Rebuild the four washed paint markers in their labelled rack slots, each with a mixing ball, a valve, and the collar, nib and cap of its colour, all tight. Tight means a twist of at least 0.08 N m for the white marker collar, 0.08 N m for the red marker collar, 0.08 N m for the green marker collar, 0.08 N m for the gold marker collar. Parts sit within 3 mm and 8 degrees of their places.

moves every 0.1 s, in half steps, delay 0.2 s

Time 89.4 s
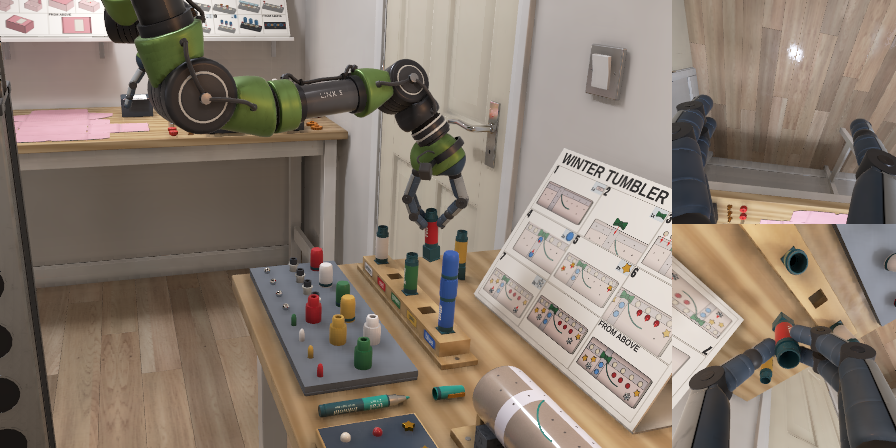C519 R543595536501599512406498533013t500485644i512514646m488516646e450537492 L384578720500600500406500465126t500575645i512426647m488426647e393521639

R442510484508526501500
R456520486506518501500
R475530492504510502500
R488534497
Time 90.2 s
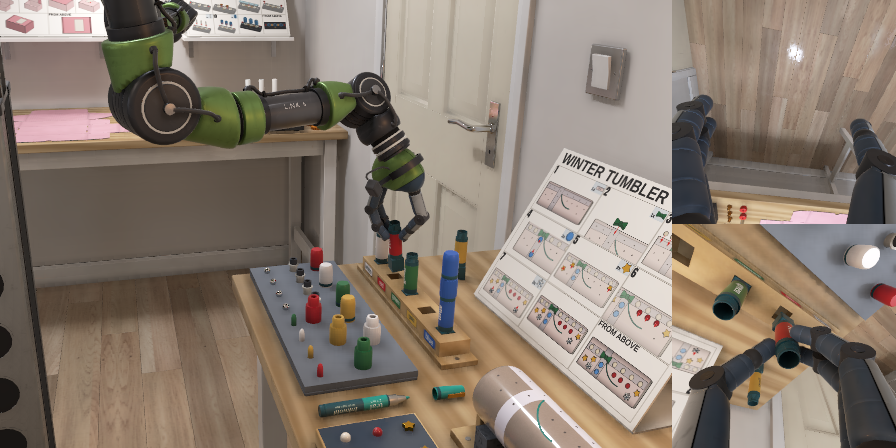C519 R528602535504598518415493552013t500485644i512514646m488516646e439539487 L384578720500600500406500465126t500575645i512426647m488426647e393521639

hold
R498502499
R498504499t500511496i500488495
R498508499
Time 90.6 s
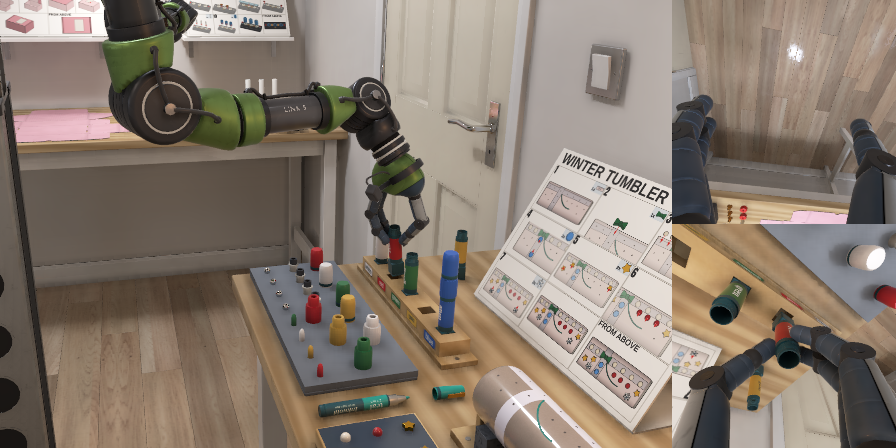C519 R528603535504598518415493552013t500485644i512514646m488516646e439539487 L384578720500600500406500465126t500575645i512426647m488426647e393521639

R498508499499498502500
R499506497
R498502495
R497502492
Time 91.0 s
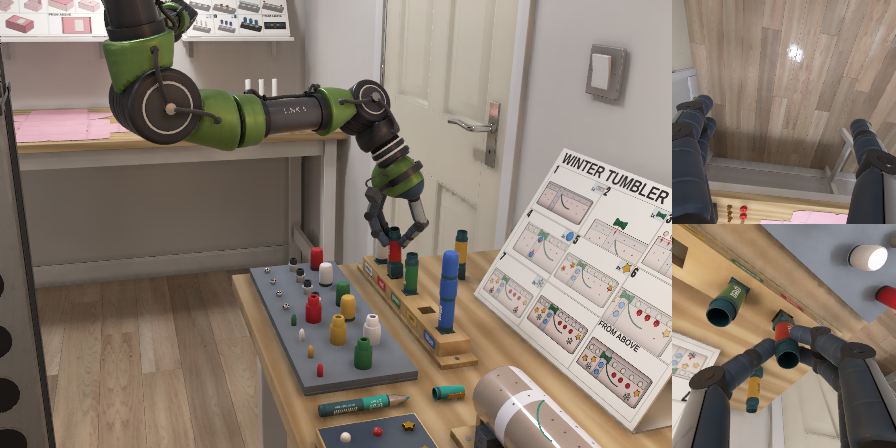C519 R528604535503598518415493552013t500485644i512514646m488516646e439539487 L384578720500600500406500465126t500575645i512426647m488426647e393521639

R497502492
R499502497495500502500
R503502503489500506500
R505502509483500508500
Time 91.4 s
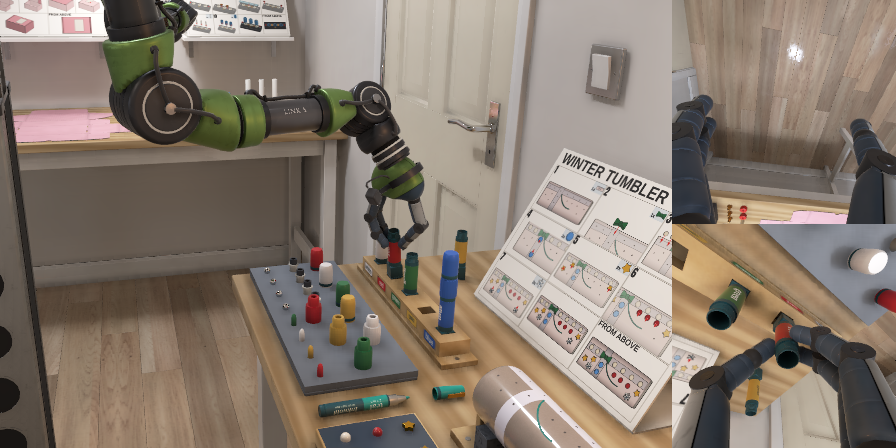C519 R528605535503598518415493552013t500485644i512514646m488516646e439539487 L384578720500600500406500465126t500575645i512426647m488426647e393521639

R505504509483500508500
R505506509486500507500
R505508509488500508500
R504510506491500507500
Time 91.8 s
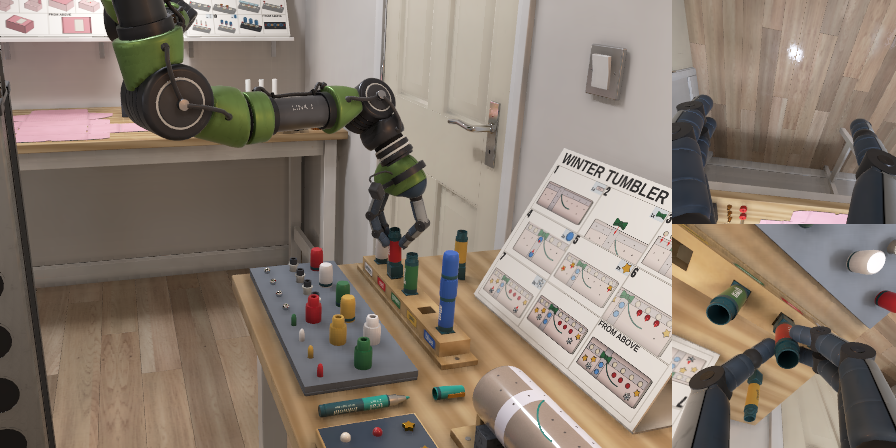C519 R529605536499599510415494552012t500485644i512514646m488515645e444538490 L384578720500600500406500465126t500575645i512426647m488426647e393521639

R505510504491500505500
hold
hold
hold
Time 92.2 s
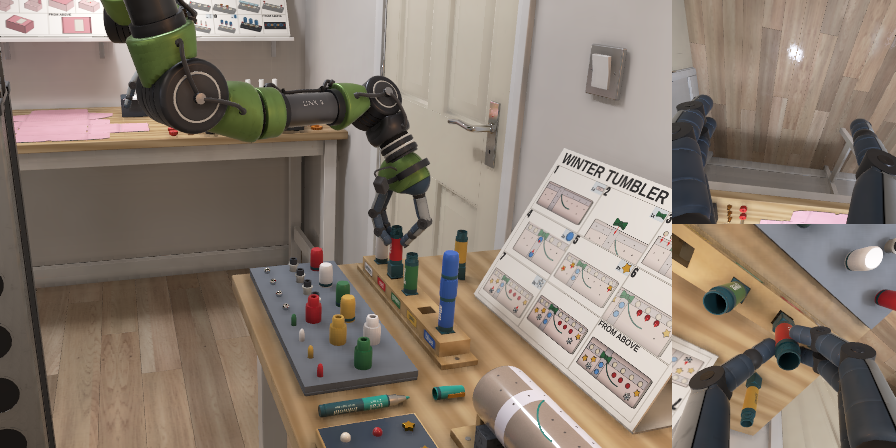C519 R529605538496600504415494552012t500485644i512514646m488516645e448537494 L384578720500600500406500465126t500575645i512426647m488426647e393521639

R498510495
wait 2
R498502495
R496494494
R495492491504500500500
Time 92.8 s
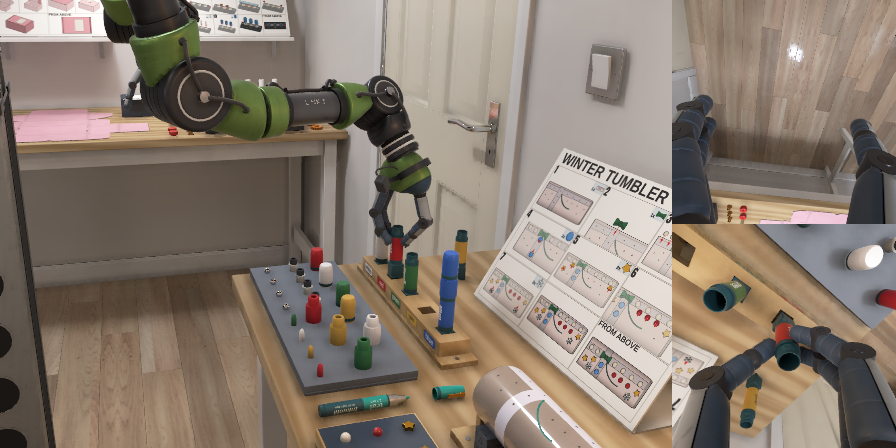C519 R530605538495600503415494552012t500485644i512514646m488516645e449537494 L384578720500600500406500465126t500575645i512426647m488426647e393521639

R494492489509500495500
R493492486515500491500
R489496485518500488500
R491498485520500489500
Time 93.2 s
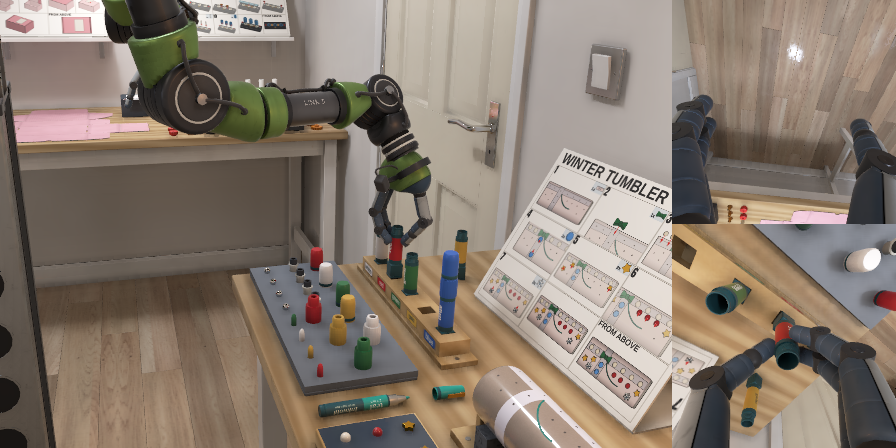C519 R530604537496600505415494552012t500485644i512513646m488516645e447537493 L384578720500600500406500465126t500575645i512426647m488426647e393521639

R493498486517500492500
R496498489511500494500
hold
hold
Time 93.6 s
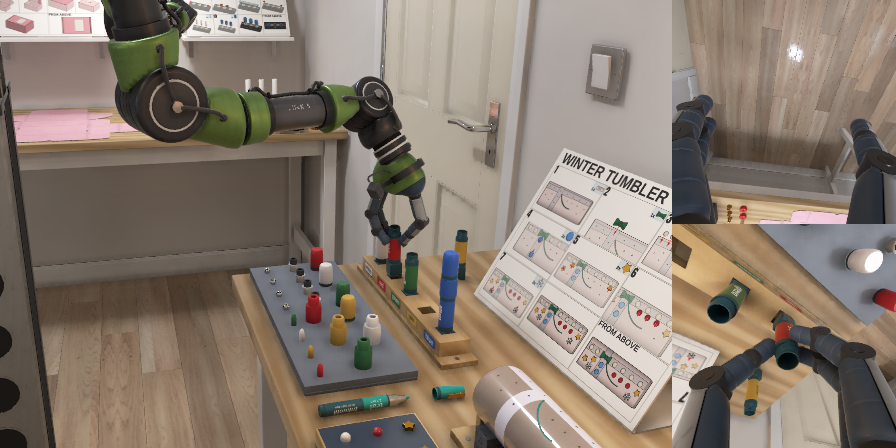C519 R528604535502599516414493551012t500485644i512513646m488516645e441539488 L384578719500600500406500465126t500575645i512426647m488426647e393521639

hold
hold
R498502499501498498500
R500506500499496497500
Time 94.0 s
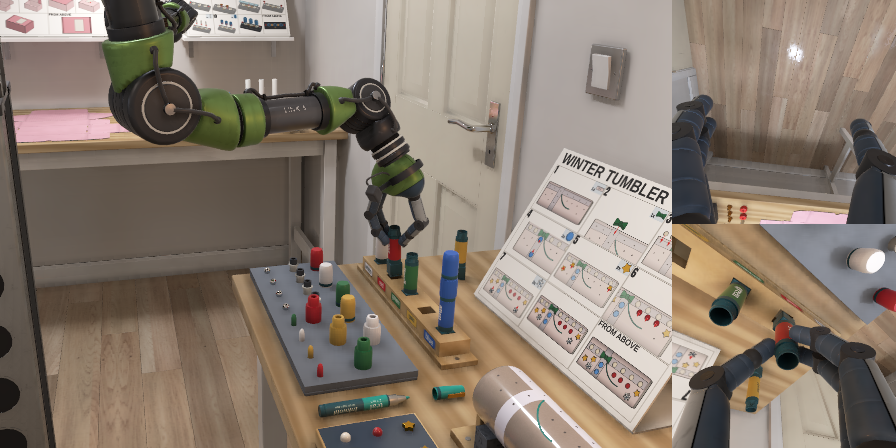C519 R528604535503598518414493551012t500485644i512513646m488516645e439539487 L384578720500600500406500465126t500575645i512426647m488426647e393521639

R500508500500494496500
R500508500500494496500
hold
R498502495
